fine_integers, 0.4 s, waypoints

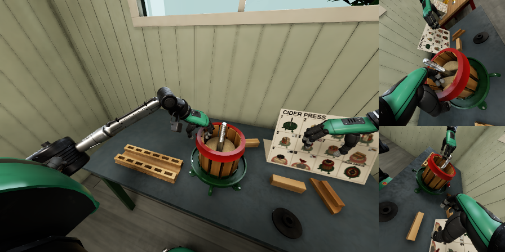R 563 -266 271, 0 0 -100, 13 99 0, 65, tips 15 6 124, 21 87 126, 4 87 126, -13 87 122, -27 89 109. L 481 160 257, 14 6 -99, -53 85 -2, 49, tips 15 -15 124, 24 -79 125, 6 -80 124, -10 -40 61, -21 -39 56. Base. Camera 110 35 630, 71 32 -63, 39 -92 -3
56307,-26569,27136,2008,31321,-14,6549,1516,640,12448,2073,8686,12573,409,8692,12584,-1288,8682,12157,-2737,8884,10933,48092,15971,25728,-8187,28708,340,4930,1509,-1529,12365,2361,-7942,12453,584,-7976,12429,-961,-4021,6133,-2128,-3948,5615,0,0,0

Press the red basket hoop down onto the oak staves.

56326,-26565,27135,2007,31322,-14,6476,1493,632,12452,2070,8688,12574,412,8708,12586,-1285,8763,12155,-2737,8847,10935,48596,15936,25550,-7305,29480,164,4682,1528,-1608,12395,2400,-7782,12488,598,-7757,12533,-961,-4021,6533,-2142,-3872,5969,2,-1,-1
